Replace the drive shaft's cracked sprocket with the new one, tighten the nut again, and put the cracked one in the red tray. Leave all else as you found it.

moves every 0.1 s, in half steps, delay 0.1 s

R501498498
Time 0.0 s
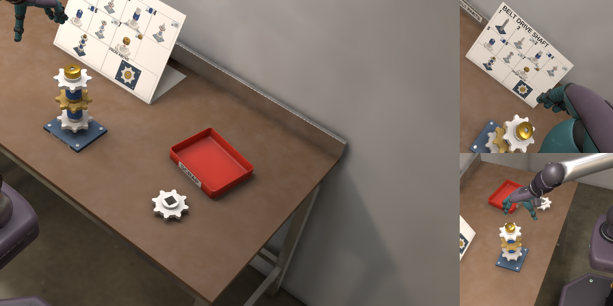C547 R416735558500600500554500584096t515488623i521606624m504606625r487607622l472604602e403672445

hold
Ri501500500r500489501l500498501
Ri502500500m501500500r500458494l502476507
Rm502500500r502437467l506446496
Rm502500500r503449447l507439468
Ri501500500r502476456l505461455
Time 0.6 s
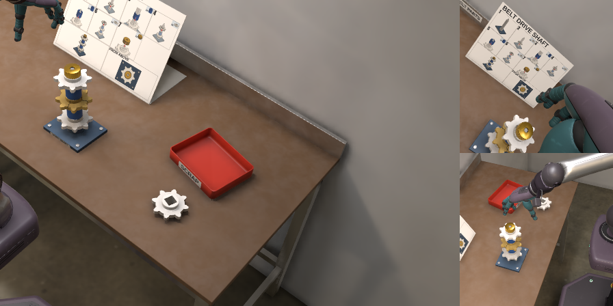C547 R416735558500600500554500584096t515488623i523606624m506606625r489543591l477550598e403672445

Rr501496479l501489465
Rl500501483
Rm500499500r500500498
R504502498500510500500t500501500r500501496l501500497
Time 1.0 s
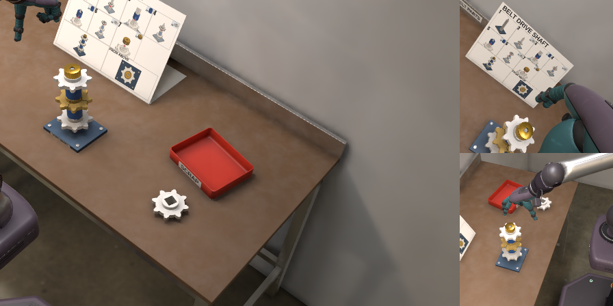C547 R416735558500600500554500584096t515488623i524605624m506606625r490539570l478539562e403672445

R507508500500524500500i500499500
R512512501500536500500r500500498
R513514502500542500500t500501501i500499501m500498500r500500499
R513514502500544500500m500499500
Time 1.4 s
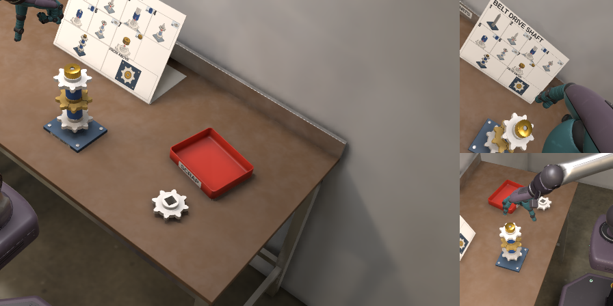C547 R417737558500600500567500574096t515489623i524604624m506605625r490540567l479539560e403672448

R513514502500544500500t500502501i500499501m500498500
R513514502501544498500t500501500m500499500
R515514504501546498500t500501500
R513514502500546500500i500499500m500499500
